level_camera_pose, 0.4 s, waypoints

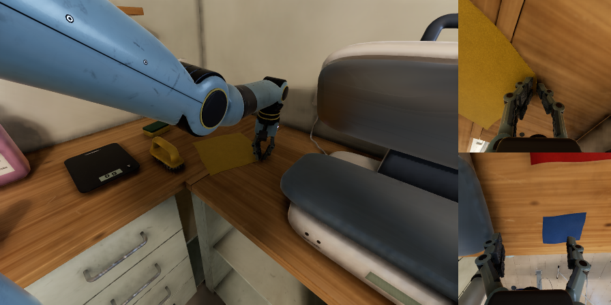R 580 281 -68, 0 100 0, 72 0 -69, 104. L 115 381 541, -4 100 2, 94 4 -34, 9. Camera 390, 0 56 83, 100 0 0
R645570233500600500572500431104 L529595385496600502594504466009

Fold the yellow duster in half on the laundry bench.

L526596386495600502594505466004
